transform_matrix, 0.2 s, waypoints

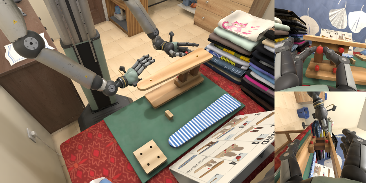R 275 271 121, -18 98 -5, -1 5 100, 119, tips 0 -69 145, 23 67 147, 0 67 147, -23 67 147. L 283 489 149, 95 18 25, 17 -98 7, 12, tips 0 15 144, 23 -78 145, 0 -15 146, -23 -78 145. Camera 868 -22 730, -61 22 -76, 41 91 -6
right matrix: -0.984 -0.007 -0.177 0.275 -0.177 0.051 0.983 0.271 0.002 0.999 -0.051 0.121; gripper: 0.119; thumb: 0.000 -0.069 0.145; index: 0.023 0.067 0.147; middle: 0.000 0.067 0.147; ring: -0.023 0.067 0.147
left matrix: -0.259 0.169 0.951 0.283 0.023 -0.983 0.181 0.489 0.966 0.069 0.251 0.149; gripper: 0.012; thumb: 0.000 0.015 0.144; index: 0.023 -0.078 0.145; middle: 0.000 -0.015 0.146; ring: -0.023 -0.078 0.145

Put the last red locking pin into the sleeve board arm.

right matrix: -0.984 -0.007 -0.177 0.275 -0.177 0.051 0.983 0.271 0.002 0.999 -0.052 0.121; index: 0.023 0.067 0.146; middle: 0.000 0.067 0.146; ring: -0.023 0.067 0.146
left matrix: -0.258 0.170 0.951 0.289 0.023 -0.983 0.181 0.490 0.966 0.069 0.249 0.149; gripper: 0.000; thumb: 0.000 -0.006 0.134; index: 0.023 -0.079 0.144; middle: 0.000 0.016 0.130
